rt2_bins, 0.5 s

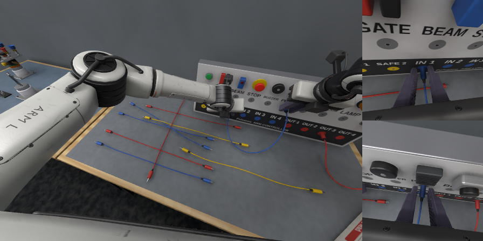R 545 -364 159, 52 -13 -84, -23 -97 0, 24. L 594 -175 64, 52 -37 -77, -22 -93 30, 24. Base. Head 6 49. Camera 147 8 508, 65 7 -76, 10 -99 0

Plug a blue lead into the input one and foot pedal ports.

0 114 133 143 128 127 124 208 109 140 144 130 128 133 208 128 128 128 128 128
